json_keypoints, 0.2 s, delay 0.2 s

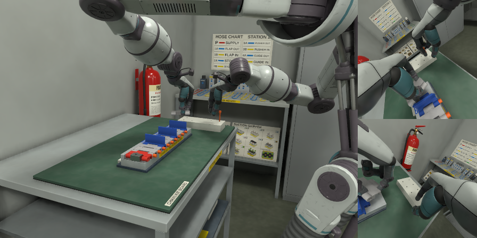R 559 -44 129, 18 12 -98, 90 -42 11, 9, tips 22 37 153, 24 79 155, 9 55 93. L 595 96 141, 1 0 -100, -45 89 0, 8, tips 22 -39 153, 23 -79 155, 9 -56 78. Base. Camera -385 861 424, 78 -58 -25, -59 -80 2
{"right": {"points": [537.9, -57.7, 246.4, 546.0, -37.4, 127.5, 572.2, -49.7, 130.7], "thumb": [21.6, 37.1, 153.2], "index": [23.7, 78.5, 155.1], "middle": [8.8, 54.7, 93.1]}, "left": {"points": [593.6, 95.8, 261.3, 588.1, 108.6, 141.3, 600.9, 83.5, 141.3], "thumb": [21.6, -39.3, 153.2], "index": [23.2, -79.4, 154.8], "middle": [8.9, -56.2, 78.5]}, "base": [0.0, 0.0, 0.000]}

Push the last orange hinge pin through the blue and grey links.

{"right": {"points": [573.4, -74.8, 260.0, 568.0, -83.3, 139.6, 596.1, -90.8, 142.4], "thumb": [21.7, 37.1, 153.2], "index": [23.7, 78.7, 155.2], "middle": [8.8, 54.2, 93.0]}, "left": {"points": [601.5, 67.0, 238.8, 600.2, 77.0, 118.8, 603.8, 57.3, 118.8], "thumb": [22.5, -47.6, 151.2], "index": [24.4, -70.9, 152.8], "middle": [8.9, -56.3, 78.4]}, "base": [0.0, -0.1, 0.000]}
